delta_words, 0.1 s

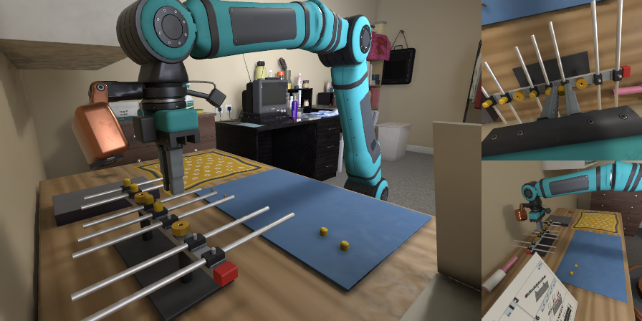R -113 147 387, 0 100 1, 66 0 -75, 14. Base. Camera 303, -1 27 96, 100 3 0

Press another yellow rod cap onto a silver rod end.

R left 11 down 21 near 14 tipaway 0 close 14 B500500500
